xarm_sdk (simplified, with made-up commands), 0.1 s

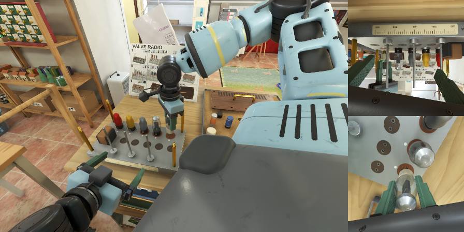R 406 -394 946, 0 0 -100, 87 -49 0, 34. L 411 -170 954, 33 -83 -45, 94 26 20, 110. Base. Head -55 40. Camera 162 -70 1323, 44 -63 -64, -82 -57 0
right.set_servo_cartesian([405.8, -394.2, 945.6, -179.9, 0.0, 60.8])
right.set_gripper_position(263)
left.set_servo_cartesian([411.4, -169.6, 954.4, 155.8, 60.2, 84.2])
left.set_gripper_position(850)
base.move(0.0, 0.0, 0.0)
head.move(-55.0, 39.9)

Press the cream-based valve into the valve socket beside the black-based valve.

right.set_servo_cartesian([405.5, -393.8, 942.6, -180.0, 0.0, 60.8])
right.set_gripper_position(220)
left.set_servo_cartesian([411.3, -169.6, 954.5, 155.8, 60.2, 84.2])
base.move(0.1, 0.1, 0.0)
head.move(-54.9, 39.9)
